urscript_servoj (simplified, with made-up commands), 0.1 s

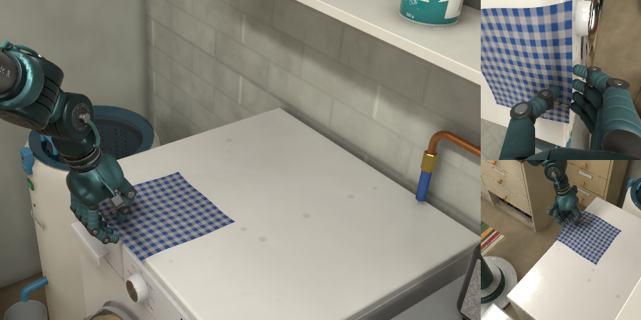R joints 9 33 106 12 26 -150, 608 -154 869, 22 -22 -95, -67 68 -31, 16, tips 0 -10 145, 35 24 146, 12 23 147, -12 24 146, -35 23 147. Camera -293 -481 1612, 83 10 -54, 15 -99 5
servoj([0.1517, 0.5719, 1.8564, 0.2090, 0.4476, -2.6186])
rq_move(223)
set_thumb([0.000, -0.010, 0.145])
set_index([0.035, 0.024, 0.146])
set_middle([0.012, 0.023, 0.147])
set_ring([-0.012, 0.024, 0.146])
set_little([-0.035, 0.023, 0.147])

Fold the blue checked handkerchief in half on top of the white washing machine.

servoj([0.2080, 0.6092, 1.7349, 0.1113, 0.6585, -2.6324])
rq_move(232)
set_thumb([0.000, -0.005, 0.145])
